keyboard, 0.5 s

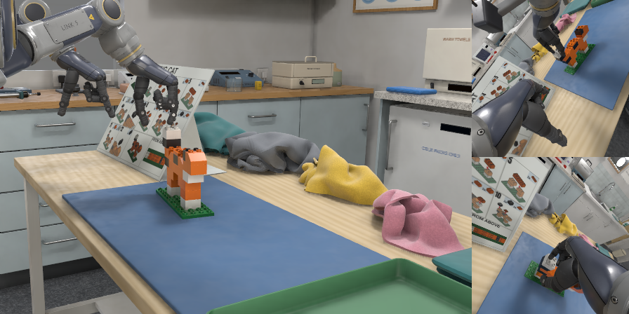R -162 168 1117, 0 100 0, 92 0 39, 24, tips 15 20 124, 15 74 126, 6 43 74, -10 40 66, -21 39 59. L -333 167 1205, -1 100 0, -100 -1 -1, 69, tips 15 12 123, 15 -101 125, 7 -43 74, -10 -40 66, -21 -39 59. Base. Camera 338, 0 22 98, 100 -2 0

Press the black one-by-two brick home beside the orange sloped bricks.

R> d1 f3 s1 L> x1
